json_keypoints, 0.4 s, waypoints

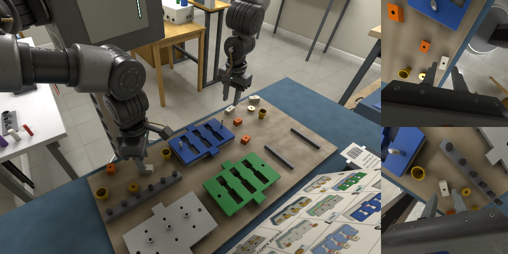R 448 -173 68, 0 0 -100, 72 -69 0, 35. L 448 221 74, 0 0 -100, -100 -7 0, 35. Camera 799 -312 554, -52 48 -71, 68 73 -1
{"right": {"points": [447.6, -173.3, 187.9, 427.8, -154.1, 67.9, 467.8, -192.1, 67.9]}, "left": {"points": [447.6, 220.8, 194.5, 420.4, 218.6, 74.4, 475.6, 222.5, 74.5]}}

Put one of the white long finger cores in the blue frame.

{"right": {"points": [447.8, -174.3, 187.6, 427.9, -154.9, 67.6, 467.9, -192.9, 67.6]}, "left": {"points": [449.1, 228.1, 187.0, 421.8, 227.6, 66.9, 477.1, 228.1, 67.1]}}
